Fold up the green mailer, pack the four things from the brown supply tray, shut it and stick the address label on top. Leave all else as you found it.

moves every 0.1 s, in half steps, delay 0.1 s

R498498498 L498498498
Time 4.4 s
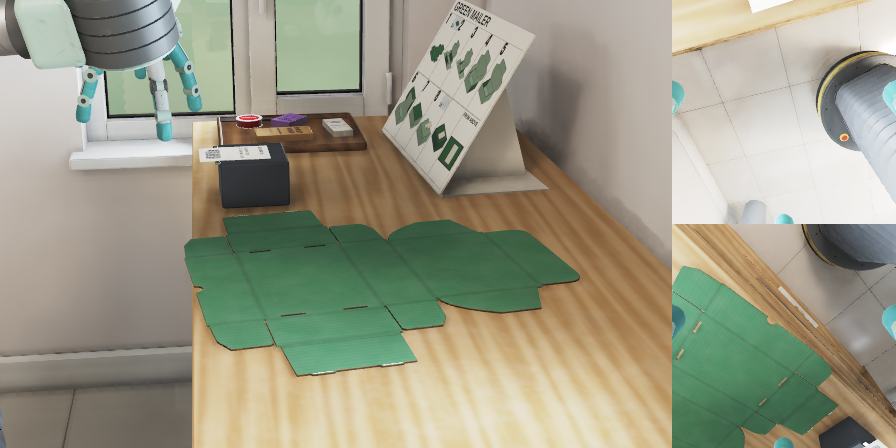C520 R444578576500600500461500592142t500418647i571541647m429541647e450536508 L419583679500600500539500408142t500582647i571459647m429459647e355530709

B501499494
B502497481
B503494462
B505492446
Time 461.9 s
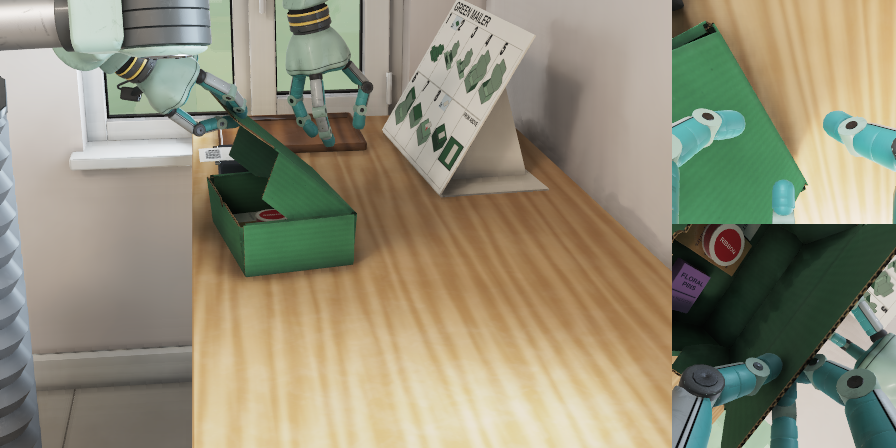C520 R467588614572554543547416528000t500490646i506505646m495503646e456539529 L501600634519598503592481534063t500540646i534480646m466480646e424534657

L496530471
hold
L494502499500500500500
hold
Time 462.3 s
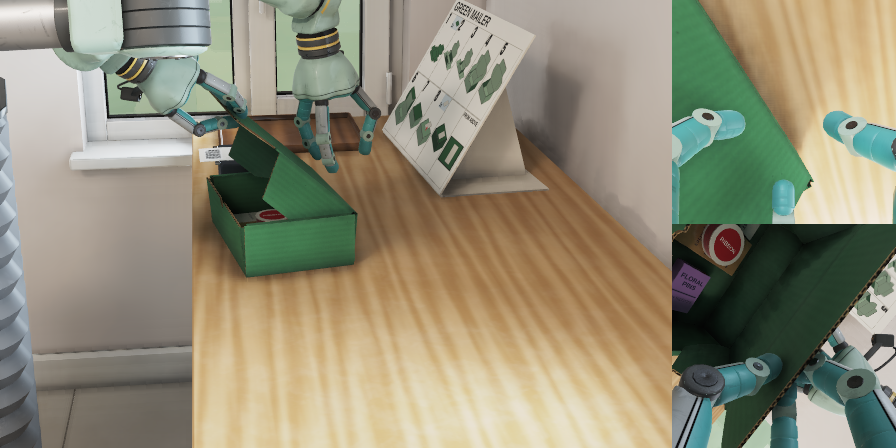C520 R467588614572554543547416528000t500490646i506505646m495503646e456539529 L502606627516599505594483530063t500540646i534480646m466480646e425540647

hold
hold
R496500501500500498500 L496498501
R492502498503502495500 L494500501
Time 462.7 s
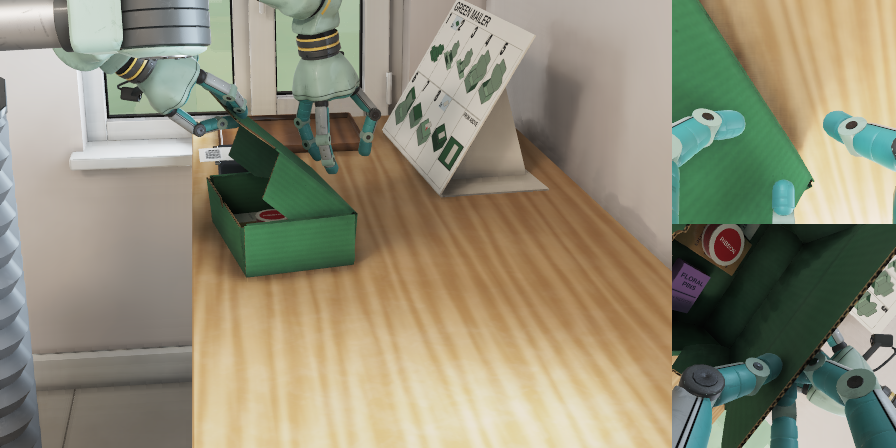C520 R467588614572554543547416528000t500490646i506505646m495503646e456539529 L502606627516599505594483530063t500540646i534480646m466480646e426540646

R490506498504502493500 L492502500
R490506498504502491500 L490502500
R490506498505502489500 L488504499
R490508498507502487500 L488506497e498498500
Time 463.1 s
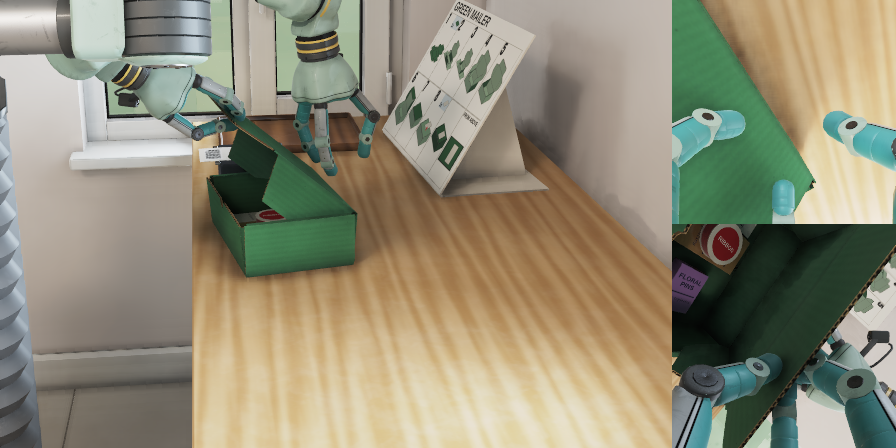C520 R466589614575550543544414525000t500490646i506505646m495503646e456542530 L502607626516599505594483530063t500540646i534480646m466480646e425540647

R490510498507502485500 L488508497
R490510498509504486500 L488506499
R492512500510504484500e499544512 L490504498
R492514500510504484500e499544512 L492504500
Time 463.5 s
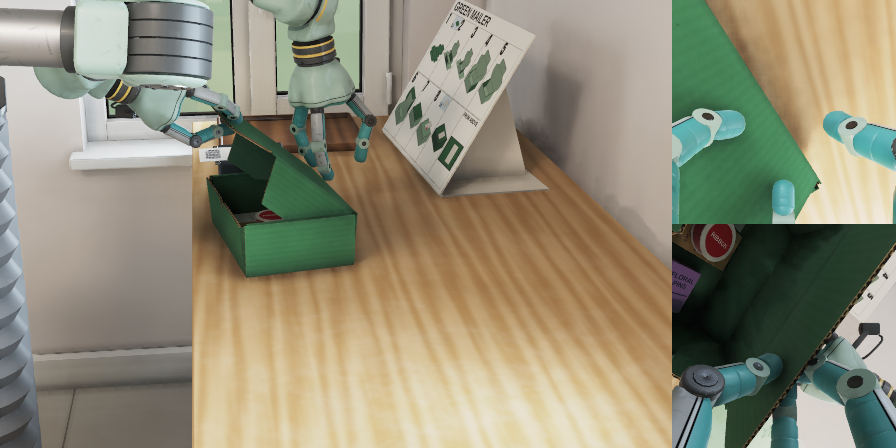C520 R465590613579542544537409521000t500490646i506505646m495504646e456548531 L500609626516599505594483530063t500540646i534480646m466480646e425539648

R492514500508502483500e496552509
R490516500508502483500e495562503
R492514500508502483500e492566500
R492514500510504484500e490566498
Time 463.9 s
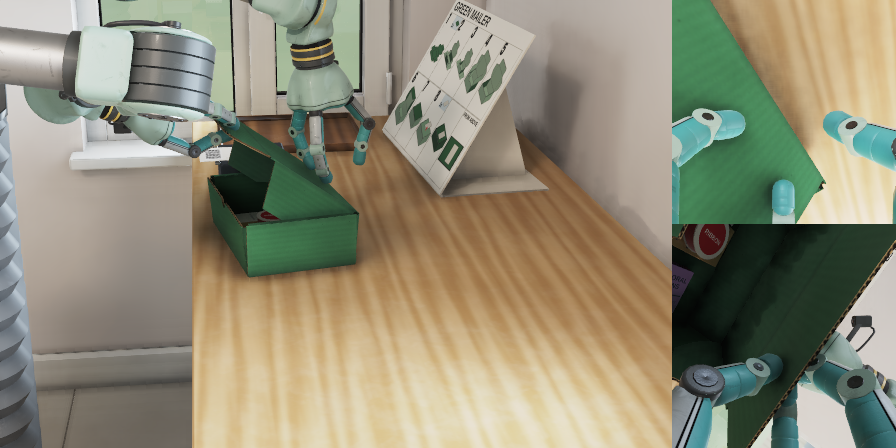C520 R464592613583533545529406516000t500490646i506505646m495504646e456556533 L500609626516599505594483530063t500540646i534480646m466480646e425540648

R494512501510504484500e488562497
R494512501507504485500e486556497
R496512501507502487500e486548497
R497510503505502487500e488542497
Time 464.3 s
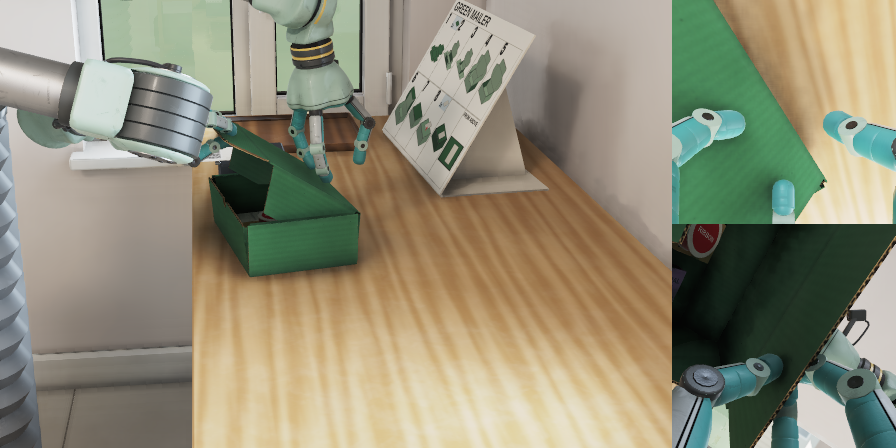C520 R463594613586523545521403511000t500490646i506505646m495504646e454567532 L500609626516599505594483530063t500540646i534480646m466480646e425540648

R498510502505502489500e491536496
R498508502504502491500e491530496
Re495518497
R500502500
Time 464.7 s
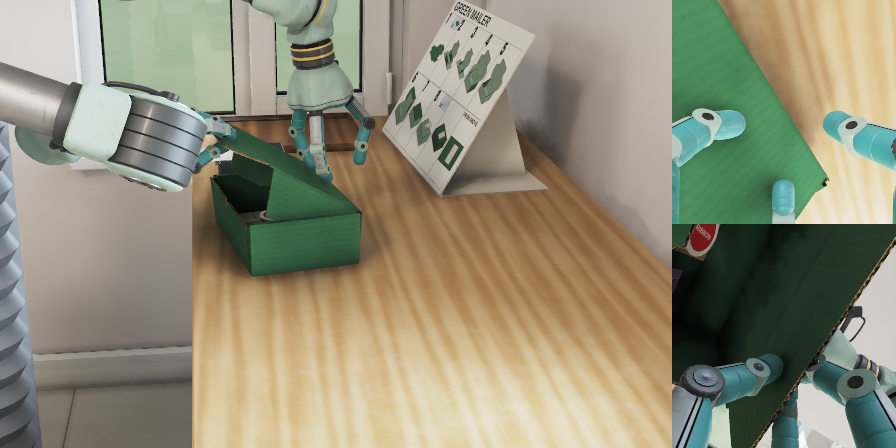C520 R463596613588517545515401508000t500490646i506506646m495504646e452575532 L500609626516599505594483530063t500540646i534480646m466480646e425540648

R500500500500500498500
hold
hold
hold
hold
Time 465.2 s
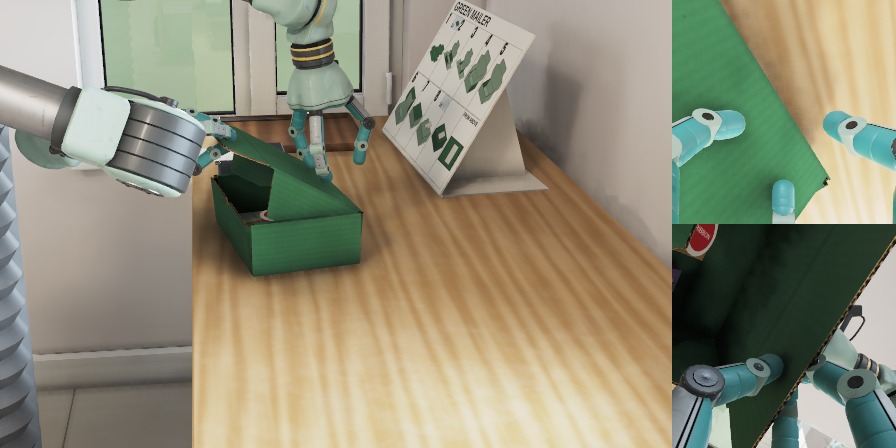C520 R463596613588516545514401507000t500490646i506506646m495504646e451576531 L500609626516599505594483530063t500540646i534480646m466480646e425540648

hold
L493496503
hold
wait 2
L499498504501500496500
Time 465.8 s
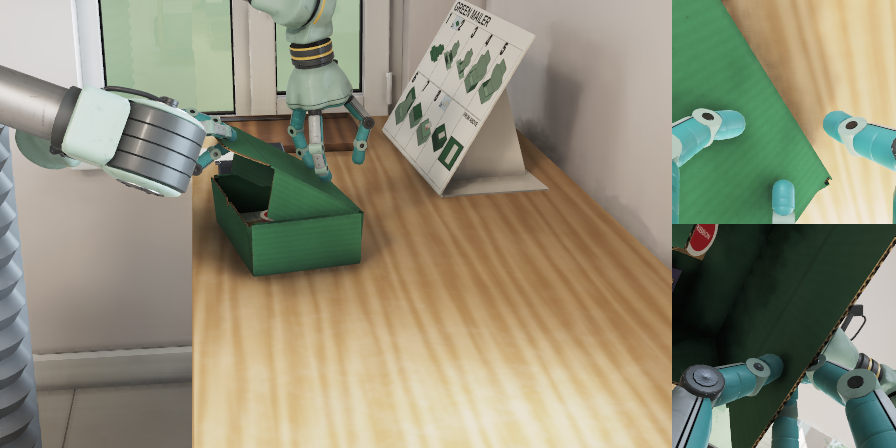C520 R463596613588516545514401507000t500490646i506506646m495504646e451576531 L500609626516599505594483530063t500540646i534480646m466480646e425539649

L503500505502500490500
L510504510505500485500
L513508513506500481500
L515510514506500483500
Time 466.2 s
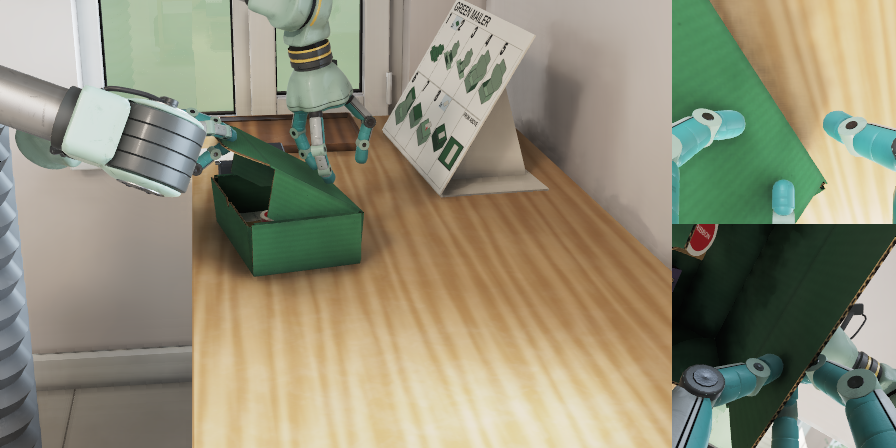C520 R463596613588516545514401507000t500490646i506506646m495504646e452576531 L501610627521597507593478530063t500540646i534480646m466480646e425538651

L516514512505500485500
L515516507
R498498502 L511520505
L505518503
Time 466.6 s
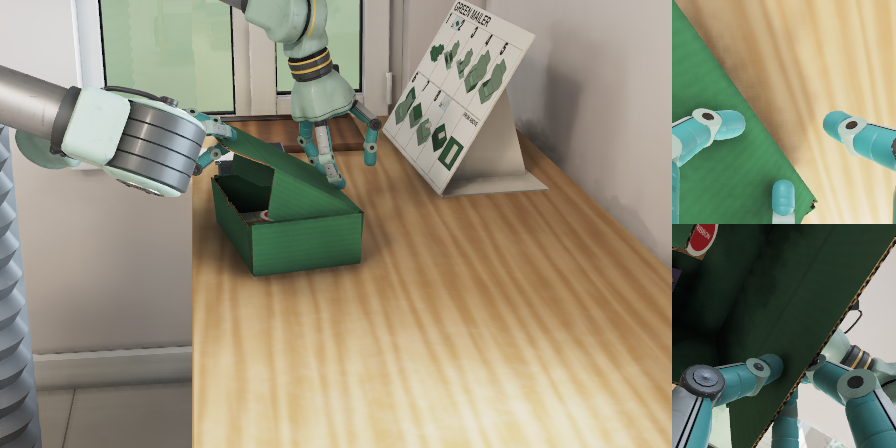C520 R463596613588516545514401507000t500490646i506506646m495504646e451576531 L505612629529595509591470529063t500540646i534480646m466480646e425539652

L502514502
hold
hold
Lm499499501
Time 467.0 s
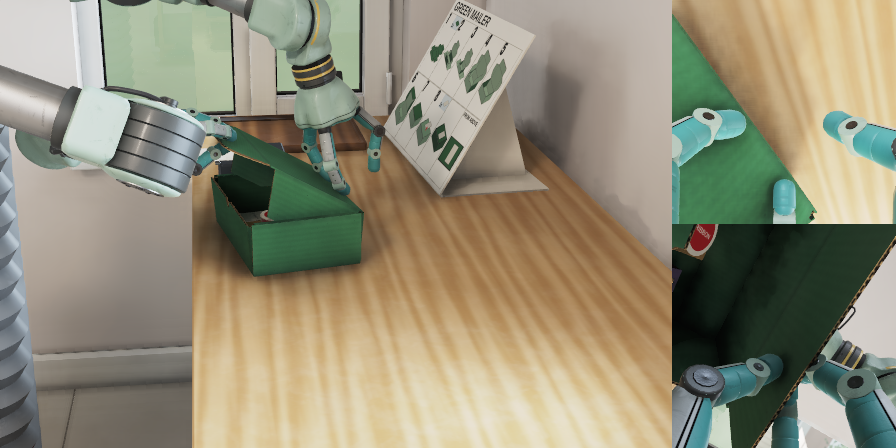C520 R463596613588516545514401507000t500490646i506506646m495504646e451576531 L506615629529595509591470529062t500540646i534481646m466481646e425542651

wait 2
R500500502 Li501498501m499498501
R500504502500500498500
R500506502
R498510502501502496500 Lm499497501
R500512502 Lm498497501
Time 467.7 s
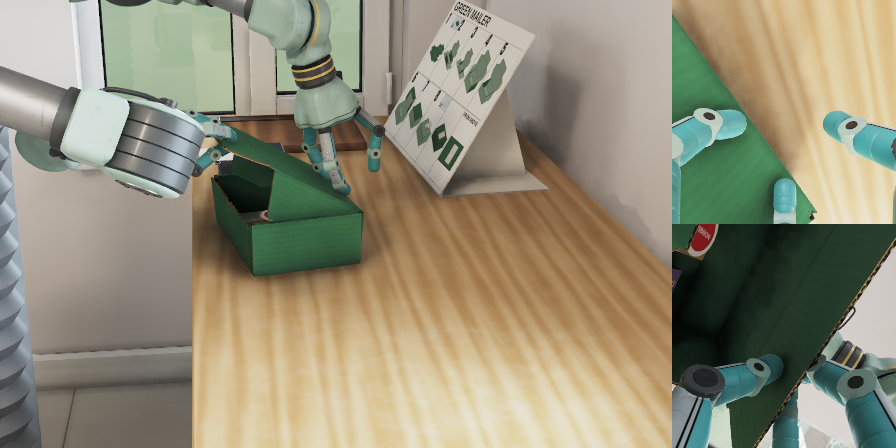C520 R463597613588515545514401507000t500491646i506506646m495504646e451576531 L506614629529595510591469529062t500540646i534481647m466481646e425542651

R500514502503502497500e492516498 Li501497501
R502512502503502497500e493518494 Lm498496501
R503512503503502495500e491520494
R505512503502502492500e495516497 L494504499i502497500
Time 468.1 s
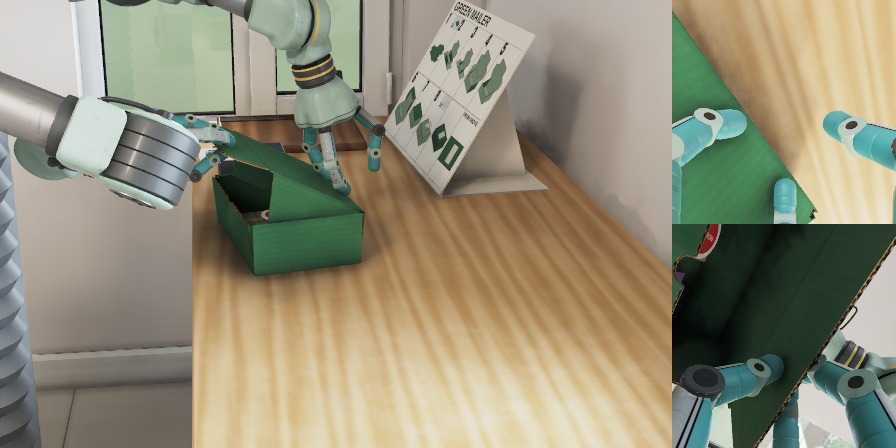C520 R463599613589513544512401505000t500491645i506506646m495505646e450579531 L506614629529595510591469529063t500540646i534481647m465481647e425542651

R505512503504502491500 L494504499i502496500
R509512504504502491500t500508496
R511512505504500491500 Lm498494500
R511510505504500491500 Li502495500
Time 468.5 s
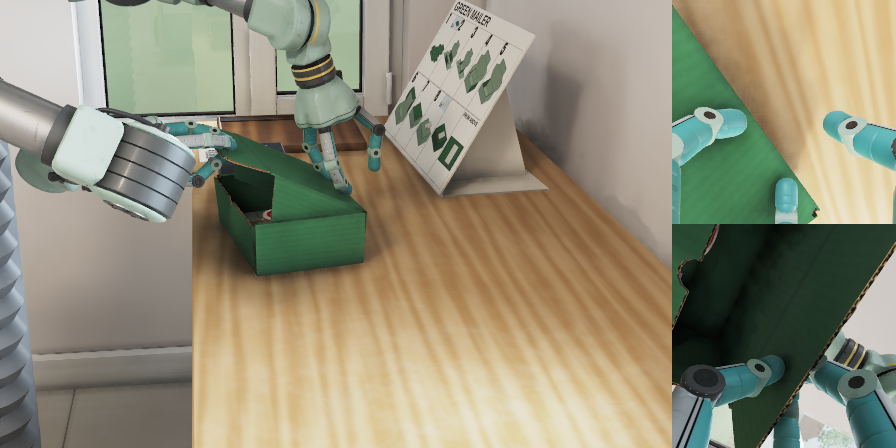C520 R463600613590507543507400503000t500492645i506506646m495505646e449583531 L506614629529595510590469529062t500540646i534482646m465483647e425542651

R509510504504502491500 Lm499492500
R509510504t500507497i487490491 Li502493501
R509508506501502494500i487489491 Lm499491501
Li501492501
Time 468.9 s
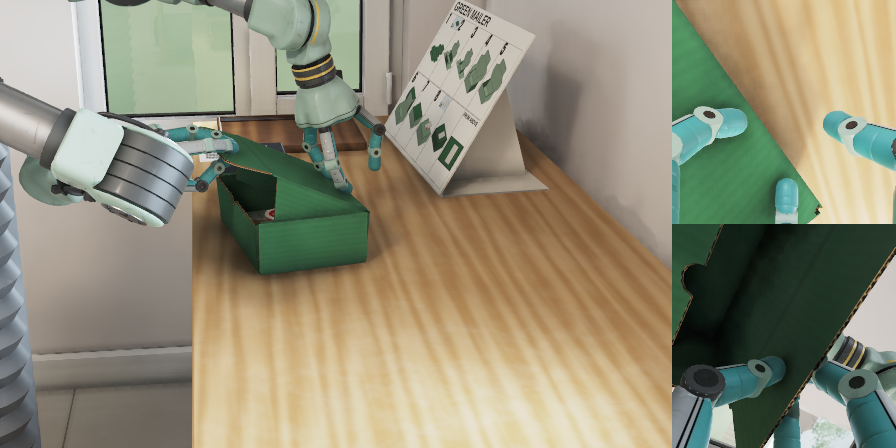C520 R464601613590502543502400501000t500492644i506507646m496506646e448584531 L506614629530595510590469529062t500540646i535482646m466483646e425542651

R509504504t500506498 Lm498490501
hold
Li501491501m498489501
hold
Rm514489490 Li501491501m498489501
Rt500512494i479485483m521485483 L493506496i502490501m498488501
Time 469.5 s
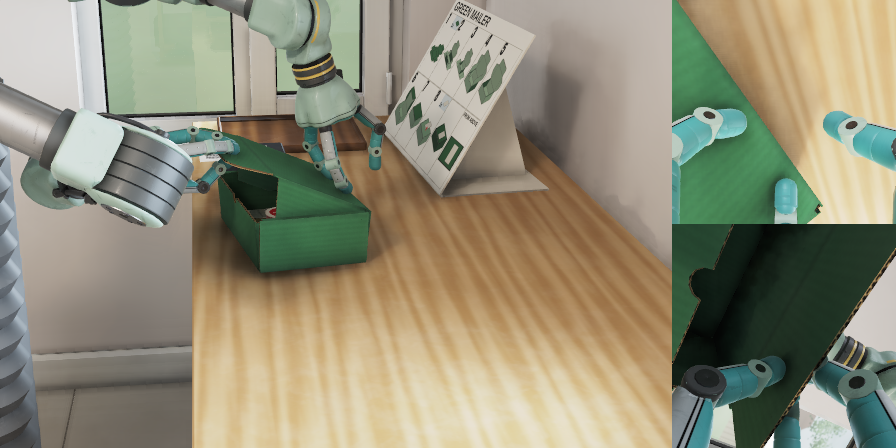C520 R464602613590501543501400501000t500493645i506507646m496506646e448584531 L506614630530595510590469529062t500540646i534481646m466482646e425542651

R503500503t500519488i471480473m530480472 L493502496
R502496502500502498500t500519488i470479472m530479471 L493498496
R496490499501502496500 L495492497m498488501
R492486498503502495500i470480472 L495492497
R490484498m530480471 L494494499
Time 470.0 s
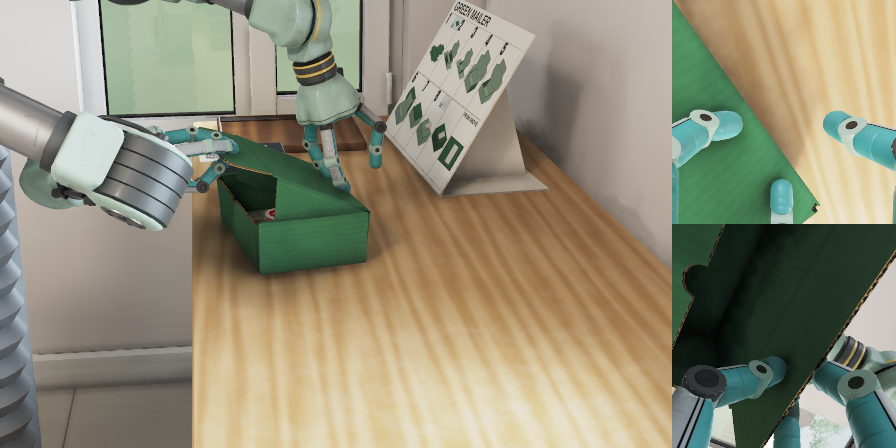C520 R464601613590501543500400500000t500493644i506506646m496505646e448585531 L507613629529595510590469529066t500540646i535477647m466477647e425542651

R488482497503502495500 Li501496500m497494500
R486480497503500495500 L492498498500500500500i500498500m498495500
R488480499504500493500m531480470 Li500502500m498499500
R492478500504500491500 Li499506500m499501500
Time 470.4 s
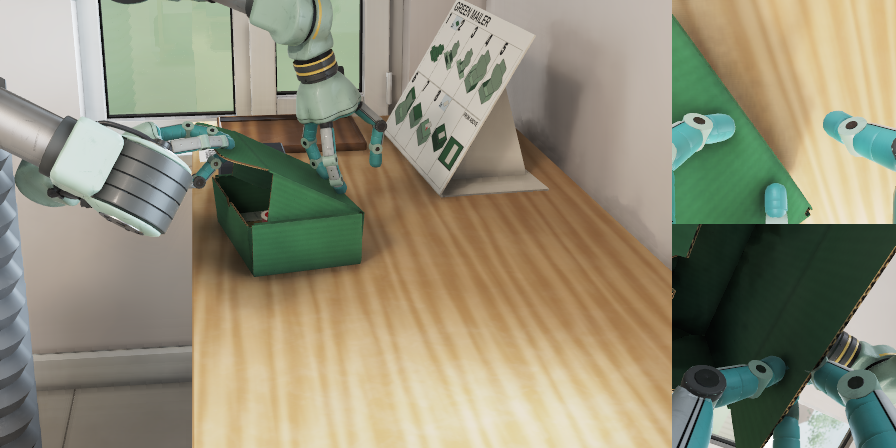C520 R462599612591498542499400499000t500492645i506506646m496505646e447587531 L506613629529595509591470529070t500540646i535472647m465471647e425541651

R496480501504500491500 L498496502i499507500m499503500
R498480502504500491500 L500492502m501501500
R502478502504500491500 L502494502m501502500
R503478503 L505498503m501503500
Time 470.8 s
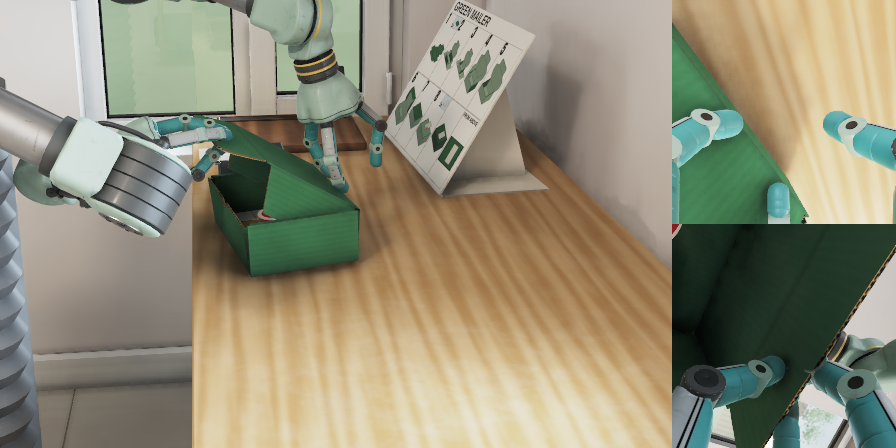C520 R462596612591494542495400497000t500492645i506506646m496505646e447587531 L507612629529595509591470529067t500540646i535479647m464474647e425541650

R507476504t500519489 L507504506500498500500m501503500
R507478504501500494500 L509508506m501504500
R507480504 L507508508m500503500
R503486503 L503508507m500503500
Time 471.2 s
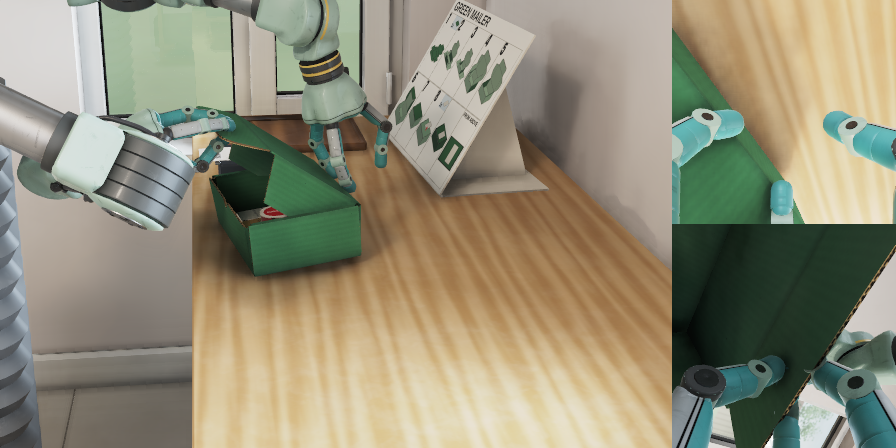C520 R463593613590492542492400497000t500492645i506506646m496505646e448585531 L509613630529595510590470530064t500540646i535480647m465479647e426544648

R502488502 L501504504
R500492502503500497500 L497500503
R498494502 Lm500499500
Rt500519489 Li500500499
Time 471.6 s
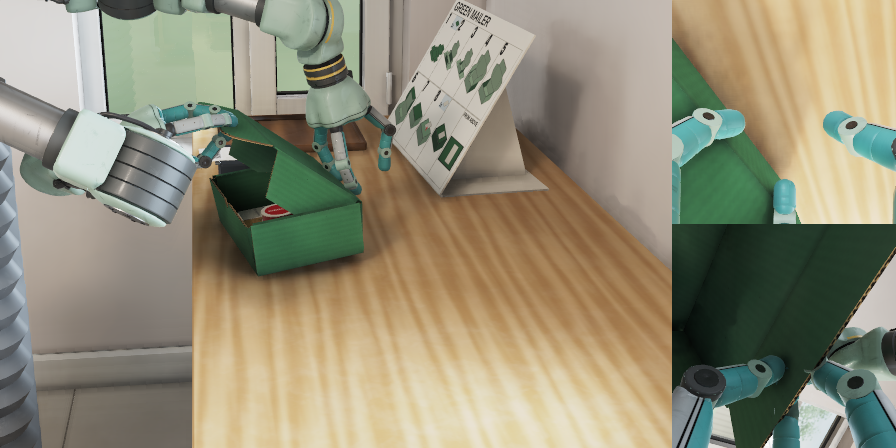C520 R464592613590491542492400496000t500492645i506506646m496505646e448584531 L510615630529595510590470530063t500540646i535480647m465481647e426546645

Rt500522485i471481474m529481472 Lm500499500
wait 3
R497496503
R497494503
hold
Li500499501
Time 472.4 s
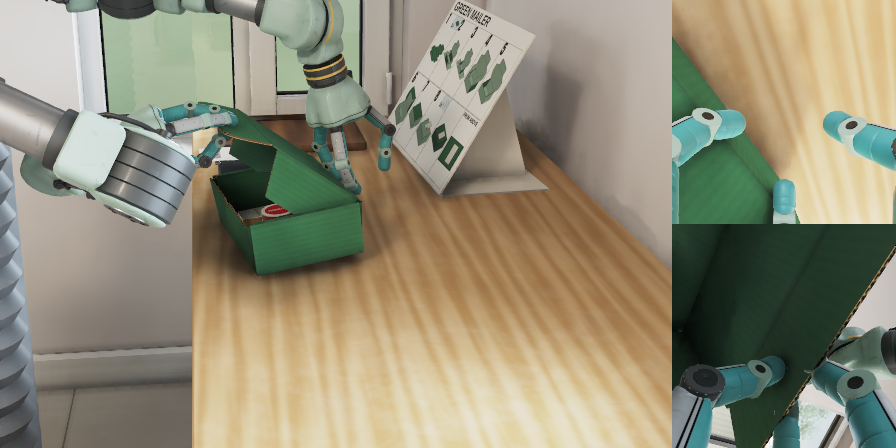C520 R464592613590491542492400496000t500492644i506506646m496505646e448584532 L510615630529595510590470530063t500540646i534481646m465480647e426546646

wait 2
R497496503 L494500499m501499499
R497498503
R499498504501502496500 L495504497
R502500502501502494500 L493504496
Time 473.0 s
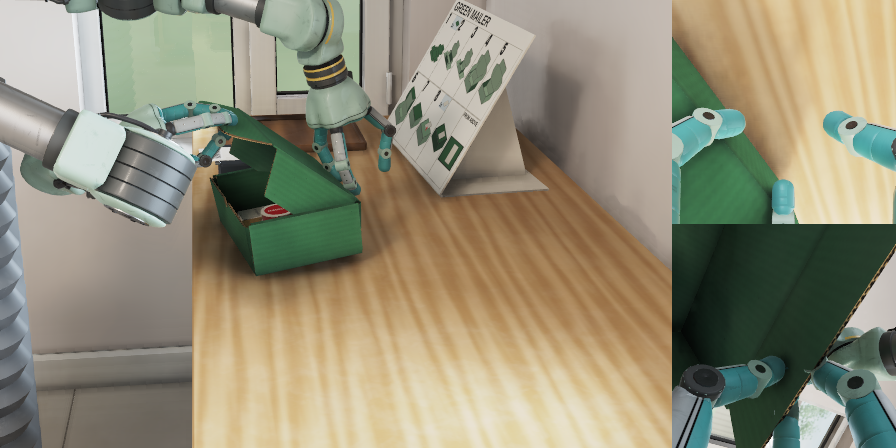C520 R464591614590491542492400496000t500492644i506506646m496505646e448584532 L510615630529595510590470530063t500540646i535481647m466480646e426546645

R502502502503500495500 L491506496m499500501
R503502503503500495500 L491506496i500498500
R502502502503500495500 L492506498498502500500
R502502502 L492508498
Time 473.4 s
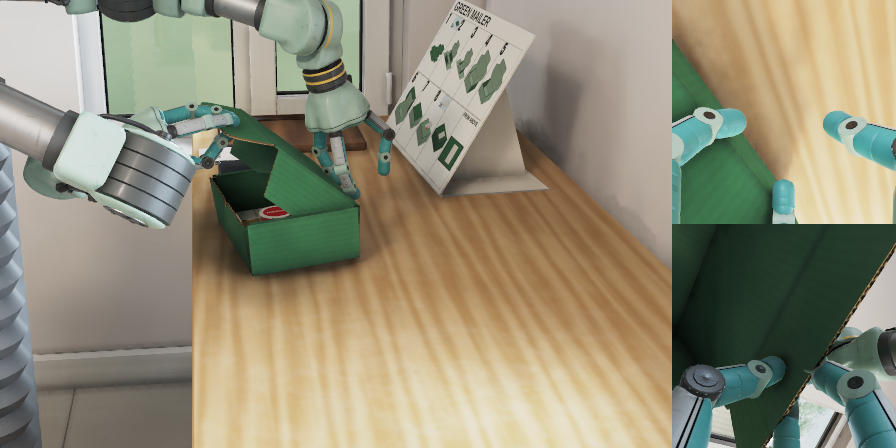C520 R465592614590489541490401495000t500492644i506506646m496505646e448585532 L510616630529595510590470530063t500540646i535481647m466480647e426547645

R500502502503500495500 L492508498i500497499
R502502502503500495500 L492508500500500498500
L494508501
R502500502501500494500 L495508503i500497500
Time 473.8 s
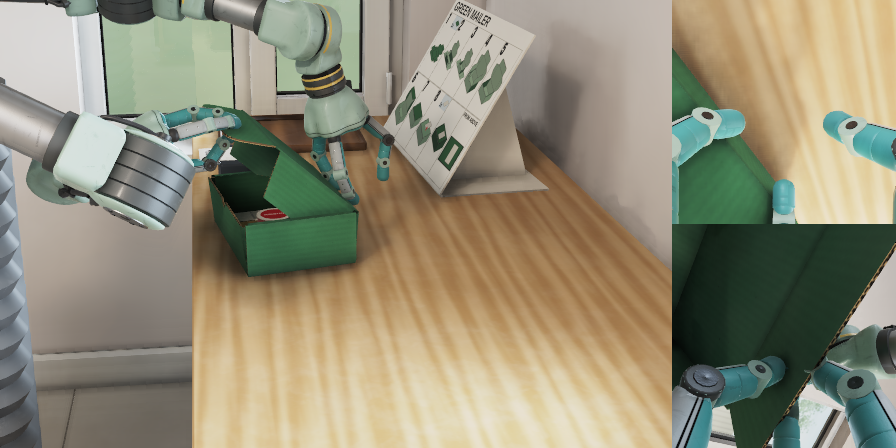C520 R465593614590487541488401494000t500492644i506506646m496505646e448585532 L509618629529595509591470529064t500540646i535481646m465480647e426548646

R502500502501500494500 L495508503
R500500502503500495500e497510497 L496508501
R502500502503500495500
L496506501i500497501
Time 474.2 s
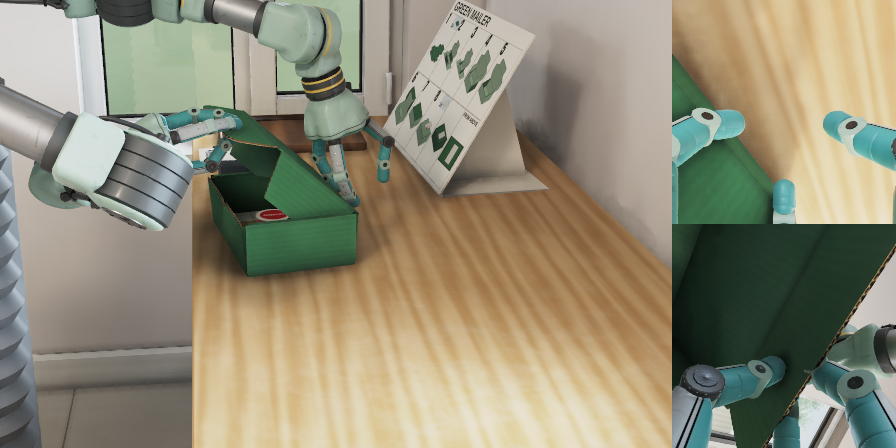C520 R465593614590485541486401494000t500492644i506506646m496505646e448585532 L509619630529595510591469529064t500540646i535481646m465480647e426549645

R502500502
hold
Li499496501
hold
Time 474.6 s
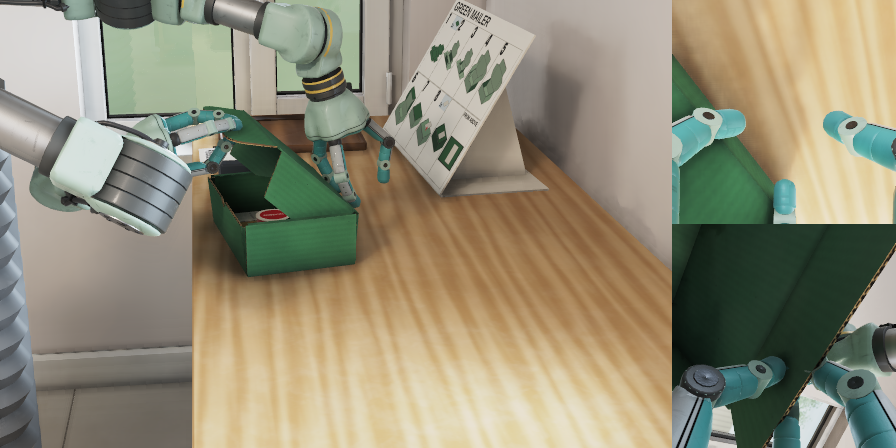C520 R465593614590483541485401493000t500493644i506506646m496505646e447587532 L509619630529595510591469529063t500540646i535481647m465481647e426549644

hold
R499500504501500496500 Li500495500m501499499
R499502504
R499506504503500495500
R500510502504500493500 Lm501498500
R500512502504500491500
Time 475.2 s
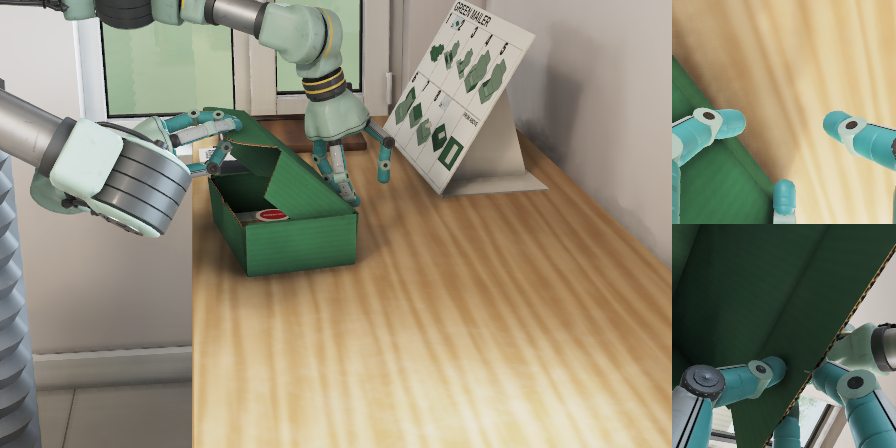C520 R465594614590482540483402493000t500493644i506506646m496505646e447587532 L510619630529595510591469529063t500540646i535481647m466481646e426549644

R502514502504500491500
R502514502504500493500 Li499495500
R503514503503500495500
R503514503503500495500m529480472e492514498 Li500494500
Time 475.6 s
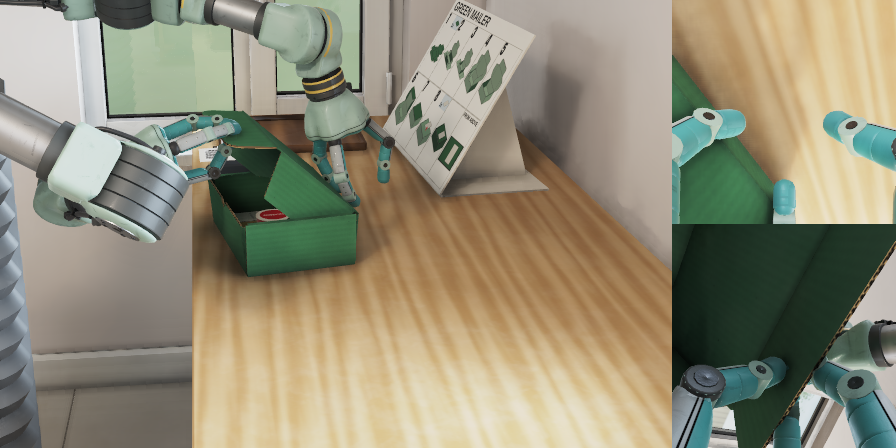C520 R465595614589476540478403490000t500493644i506506646m496506646e446589533 L509619630529595510591469529063t500540646i534481647m466481646e426550644

R503514505503500495500e490516498 Lm500498501
R505514505501500494500e490516498
R505516505501500496500e494510501
R507516506501500496500 Lm500498500
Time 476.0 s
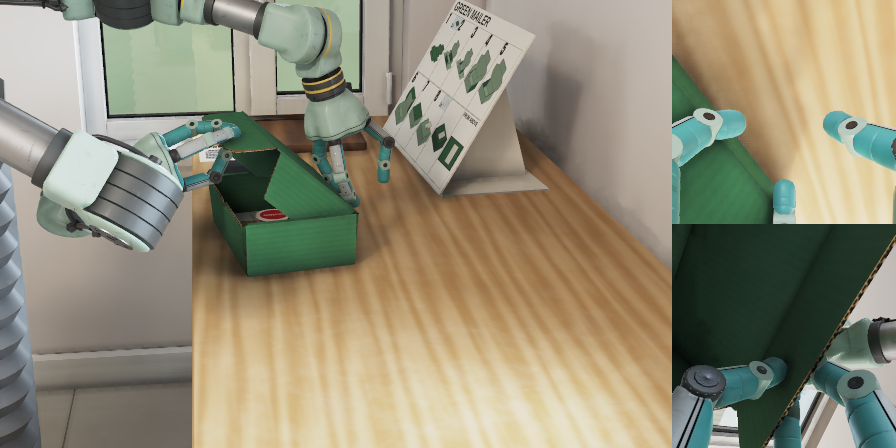C520 R465597614588472539475404488000t500494644i506506646m496506646e444592532 L509619630529595510591469529063t500540646i534481647m465480647e426550644

R507516506
R507516506500500498500 Li500493500m501497500
R505514505
hold
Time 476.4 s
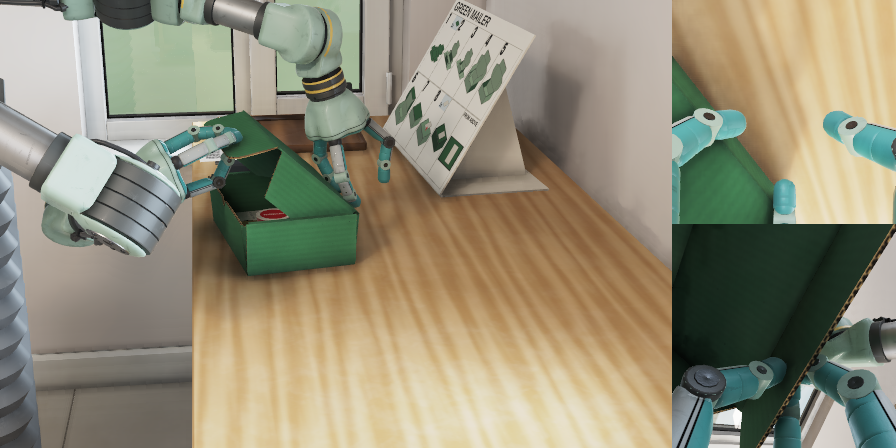C520 R466598614587469539472405487000t500493644i506506646m496506646e444593533 L510619630529595510591469529063t500540646i534481646m465480647e426550644

Li501493501
hold
Li501492501
hold
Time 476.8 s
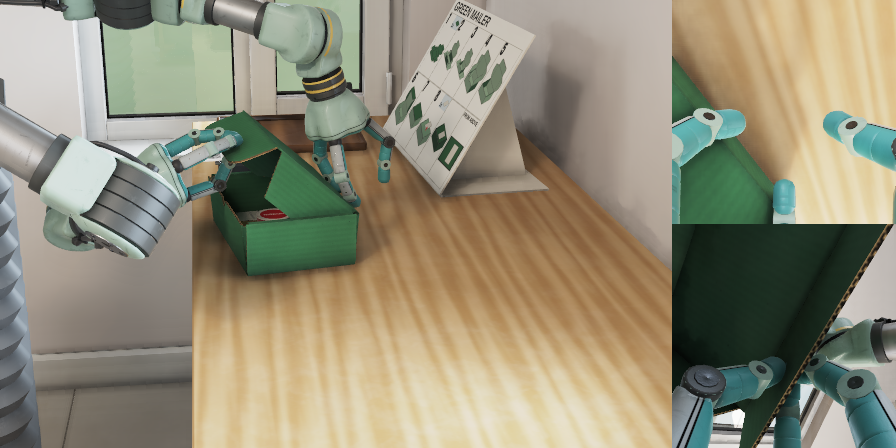C520 R466599614587469539471405487000t500493644i506506646m496506646e443594533 L510619630529595510591469529063t500540646i535481647m465480647e426550644

hold
R505506505t500518489i475483478m525482477 Li500492500
R505506505497500503500t500515491i478485482m523483481
R507508506497500505500t500514492i480486484m521485483
R507508506496500507500t500513493i481487486m519486485
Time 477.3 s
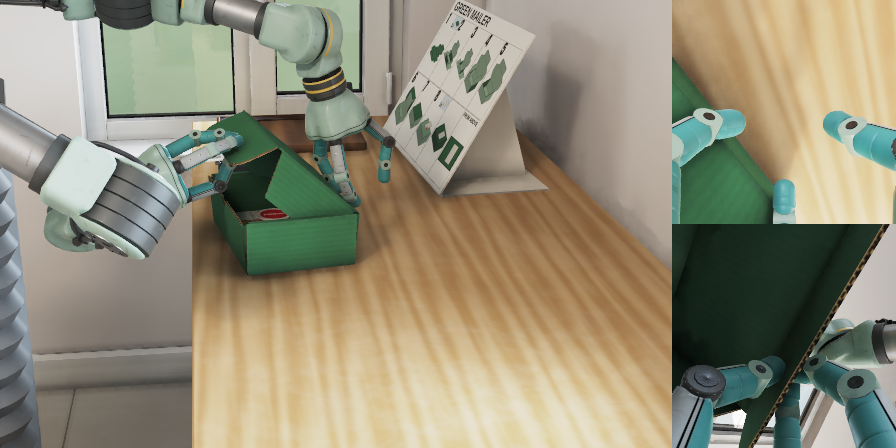C520 R466600614587469539472405487000t500492645i506506646m496506646e443594533 L510619630529595510591469529063t500540646i535480647m465480647e426550644

R507510506496500509500t500512493i482488487m518486486
R507510506496500509500i483488488m517487487
R507510506495500511500t500512493 Li500492500
R509510506495500511500t500512494i484488489m516487488 Li500492499
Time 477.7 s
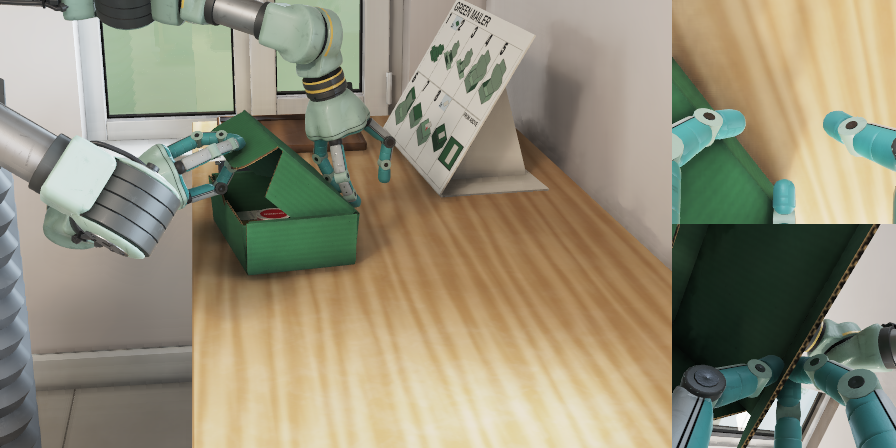C520 R467601614588472539475404489000t500492645i506506646m496507646e443593532 L510619630529595510591469529063t500540646i534481647m465480647e426550644

R511510506493500513500t500511494
R511510506493500513500 Li501491499
R511508506493500515500i484488489 Lm501496500
R511510506493500515500m515486489
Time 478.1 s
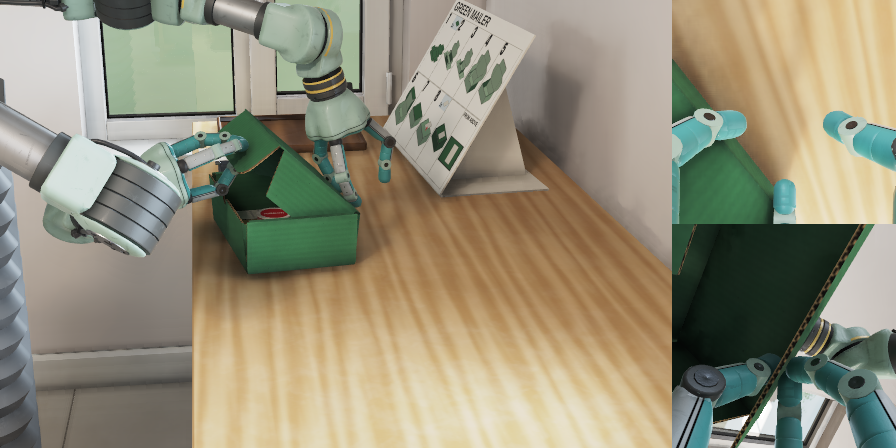C520 R468601615589478540480403491002t500490646i506507646m496507646e444593532 L510619630530595510591469529063t500540646i534481646m465481647e426550644

R511510506493500515500e510482502
Rt500514492m514486489 Li502490501
R509510506496500509500
R507510506 Li502489501
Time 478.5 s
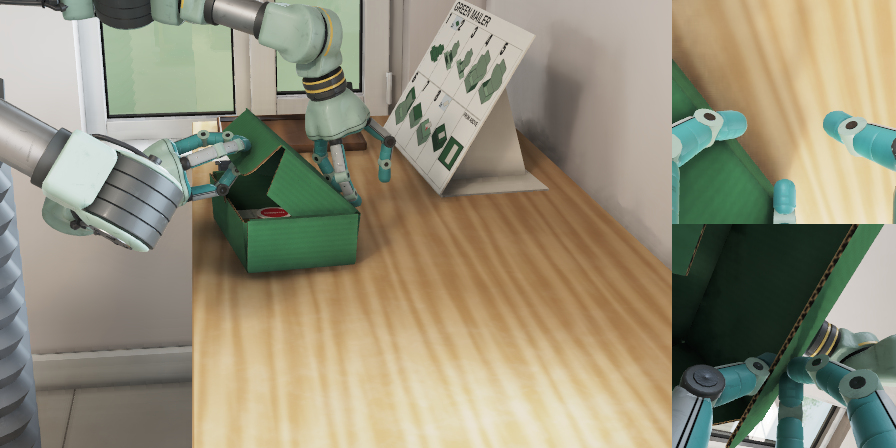C520 R468602615590482540484402493004t500489647i507508647m497508646e445591532 L510619630530595510590469529062t500540646i534481646m465481647e426550644

hold
Rt500513493i485487489m515485489 Li503489500
Lm501495499
hold
Rt500495499i499500500m500499500 Li503488501
hold
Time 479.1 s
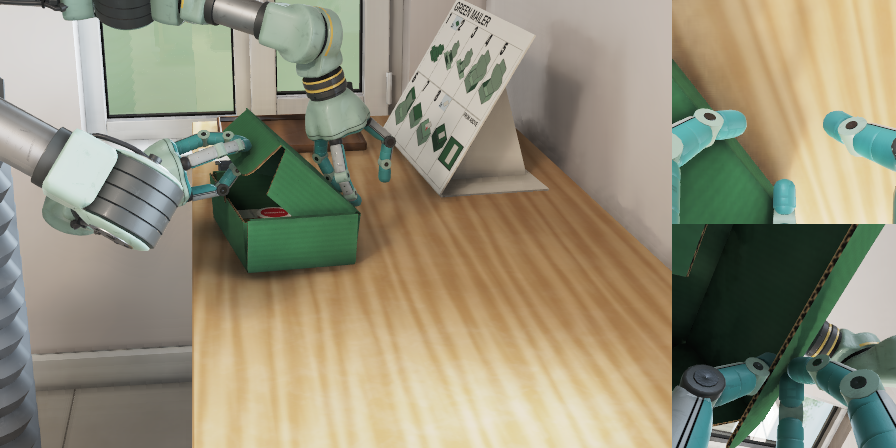C520 R469602615590483540484401493004t500489647i507508646m497509646e445591532 L510619630530595510591469529062t500540646i534481646m466481646e426550644

Rt500495499i499499500 Li503488500
Rt500495499i498498499m500498500 Lm500496501
Rt500495499
Rt500495499 Li503491500m499497501
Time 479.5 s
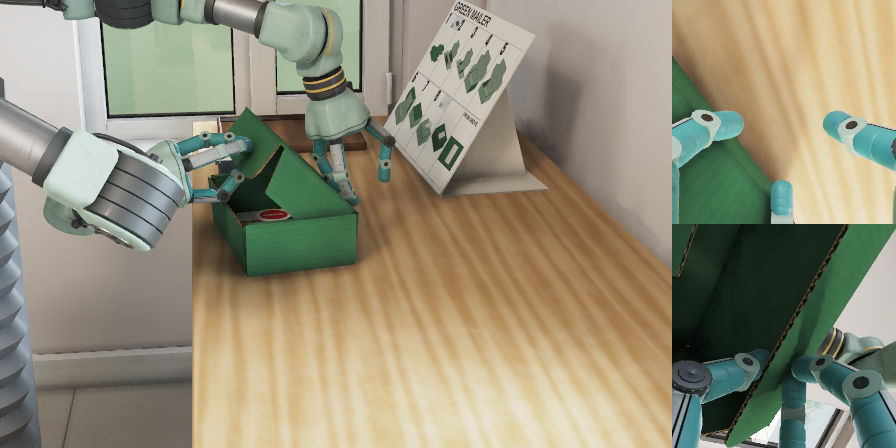C520 R469603615590485540486401493013t500482646i508510648m496511647e445591532 L510619630529595510591469529064t500540646i534479647m466478646e426549644

Rt500495499m501498500 Lm499498501
Rt500492501 Li502492500
Rt500491501 Lm499499500
Rt500490502
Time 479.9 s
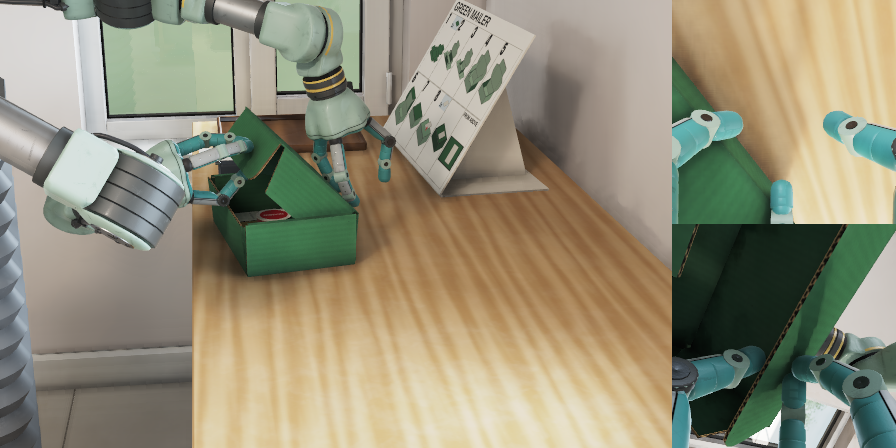C520 R469603615590485540487401494018t500475645i509510648m496511647e445591532 L510619630529595509591469529064t500540646i535479647m466478647e426549644

Rt500493501 Li502493500m499499500
Lm499499500
Rt500499500 Lm499500500
Li503493500
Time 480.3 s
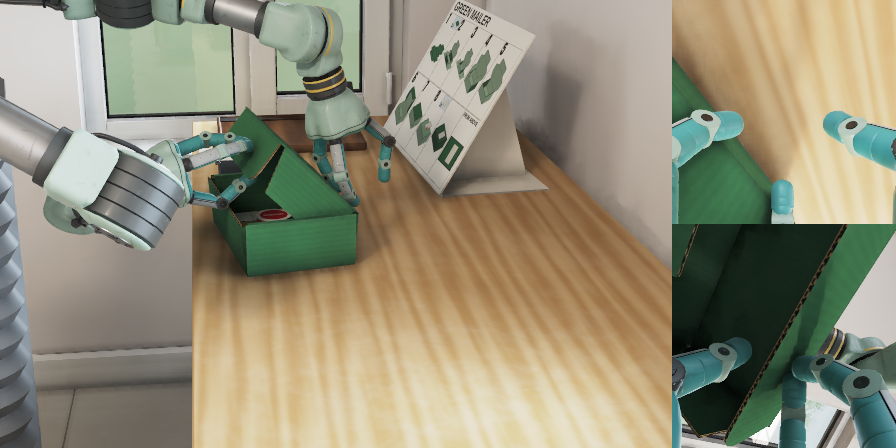C520 R469603615590485540487401494024t500465647i509510648m496511647e445591532 L510619630529595510591469529064t500540646i534479647m466479647e426549644

Rt500491500
Li503493500
Rt500491500
Rt500496500 Li503493500
Rt500496500
Rt500496499 Li503494501
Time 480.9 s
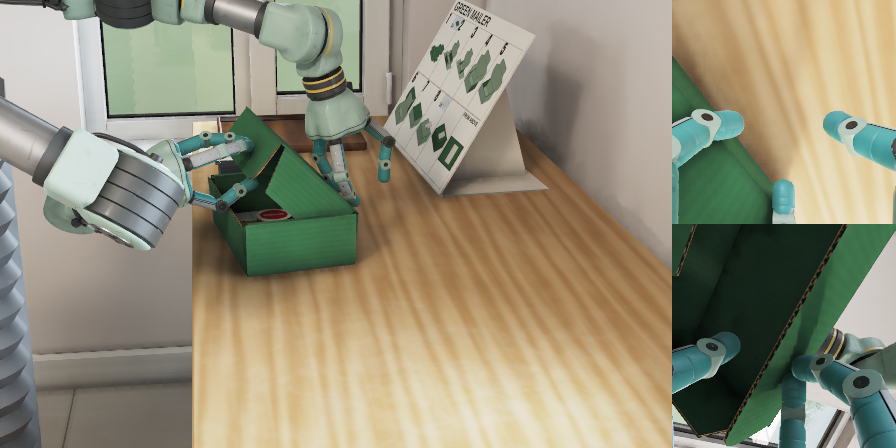C520 R469603615590485540487401494030t500456647i509510648m496511647e445591532 L510619630529595510591469529064t500540646i534479646m465480647e426549644

Rt500495499
hold
R502504502498500502500 Lm499499500
Rt500499500 Li502494500
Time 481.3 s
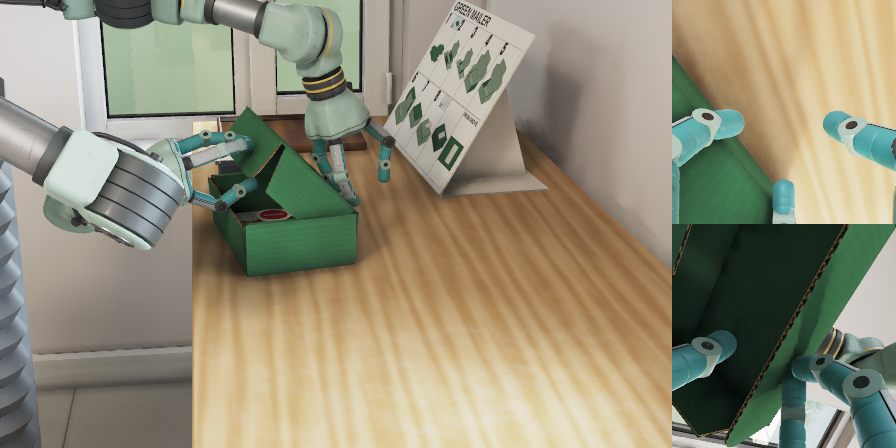C520 R469603615590485540487401494032t500454646i509510648m496511647e445591532 L510619630529595510591469529064t500540646i535480647m465480647e426549644

hold
hold
R502504502497500505500
R502504502496500509500
R500502502492500517500t500501501
